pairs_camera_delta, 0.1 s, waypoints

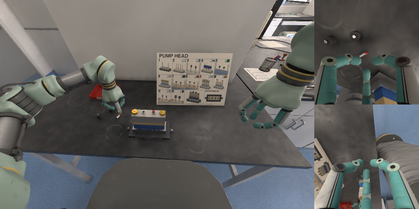R 306 48 365, 0 70 71, -68 52 -51, 21, tips 0 -18 147, 16 10 146, -16 9 147. L -213 25 617, 0 71 71, 47 -62 63, 28, tips 0 22 133, 20 -11 132, -19 -11 133. Base. Head 3 45. Camera 1332, 0 -70 -71

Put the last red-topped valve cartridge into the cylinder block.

R: position x=+1 y=+0 z=+0 rotation rx=+0.0 ry=+0.1 rz=-0.1 grip=-1 thumb thumb_x=+0 thumb_y=+1 thumb_z=-1 index index_x=+0 index_y=+0 index_z=+0 middle middle_x=+0 middle_y=+0 middle_z=+0 | L: position x=+0 y=+18 z=+21 rotation rx=+0.4 ry=+0.0 rz=+0.0 grip=+1 index index_x=+0 index_y=+0 index_z=+0 middle middle_x=+0 middle_y=-1 middle_z=+0 | base forward=+0 left=+0 turn_left=+0.0 | head pan=+0.2 tilt=+0.0
